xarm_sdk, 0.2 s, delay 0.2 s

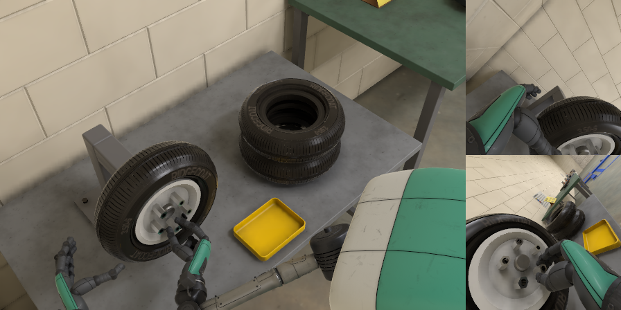R 584 -47 226, 99 -15 0, -15 -99 -3, 9, tips 15 35 124, 25 60 126, 6 58 125, -10 42 56, -22 42 51. L 646 126 274, 19 -98 -1, -98 -19 1, 96, tips 15 21 118, 21 -115 119, 4 -115 120, -13 -116 117, -28 -113 96. Base. Camera 25 358 1208, 45 -50 -74, -77 -64 -4
right.set_servo_cartesian([584.5, -47.1, 226.4, -90.3, -88.5, -98.6])
right.set_gripper_position(79)
right.move_thumb(14.7, 34.7, 124.4)
right.move_index(25.0, 59.7, 126.3)
right.move_middle(5.9, 57.5, 124.6)
right.move_ring(-9.9, 41.9, 56.1)
right.move_little(-21.7, 41.6, 51.2)
left.set_servo_cartesian([646.4, 126.3, 274.5, 131.6, -89.1, -30.7])
left.set_gripper_position(850)
left.move_thumb(15.2, 20.9, 117.7)
left.move_index(20.8, -114.8, 118.9)
left.move_middle(3.9, -115.4, 120.2)
left.move_ring(-12.7, -115.7, 116.7)
left.move_little(-28.1, -112.8, 96.2)
base.move(0.0, 0.0, 0.0)

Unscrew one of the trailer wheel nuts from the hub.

right.set_servo_cartesian([583.8, -48.1, 227.1, -269.8, -34.7, 80.5])
right.set_gripper_position(0)
right.move_thumb(16.6, 49.2, 119.3)
right.move_index(22.3, 48.6, 122.6)
right.move_middle(5.8, 55.0, 123.3)
right.move_ring(-9.9, 42.6, 55.5)
right.move_little(-21.3, 41.6, 51.1)
left.set_servo_cartesian([646.5, 126.2, 274.6, 132.7, -89.2, -31.7])
left.move_thumb(15.2, 20.3, 117.9)
left.move_index(20.7, -114.3, 119.0)
left.move_middle(4.0, -114.5, 120.1)
left.move_ring(-12.6, -115.2, 116.6)
left.move_little(-28.0, -112.2, 96.5)
base.move(0.1, 0.0, 0.0)
